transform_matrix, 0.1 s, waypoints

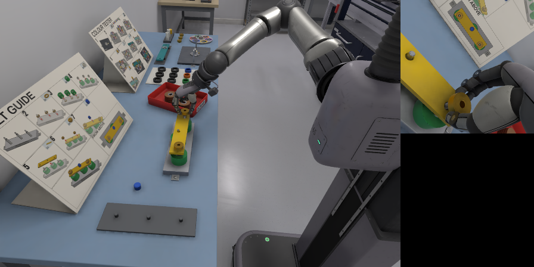R 474 -239 901, 0 1 -100, 100 2 0, 22, tips 13 21 105, 20 55 106, 5 56 105, -8 36 46. Base. Camera 374 466 1396, 5 -77 -64, -100 -9 3
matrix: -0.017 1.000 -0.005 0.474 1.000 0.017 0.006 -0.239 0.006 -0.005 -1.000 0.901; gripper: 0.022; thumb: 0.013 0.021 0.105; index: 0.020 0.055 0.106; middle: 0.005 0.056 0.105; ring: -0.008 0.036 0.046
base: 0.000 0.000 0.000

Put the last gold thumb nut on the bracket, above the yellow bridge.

matrix: -0.017 1.000 -0.004 0.476 1.000 0.017 0.006 -0.236 0.006 -0.004 -1.000 0.898; gripper: 0.008; thumb: 0.015 0.039 0.099; index: 0.018 0.046 0.103; middle: 0.005 0.047 0.102; ring: -0.008 0.035 0.047
base: 0.000 0.000 -0.001
